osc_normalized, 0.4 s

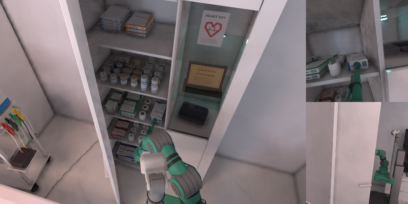R 663 343 771, 100 -1 -7, -1 -100 0, 40. Camera -277 130 1995, 66 17 -73, 27 -96 3

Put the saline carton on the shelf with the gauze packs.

[-0.017, 0.003, 0.002, 0.000, 0.000, 0.000, -1.00]
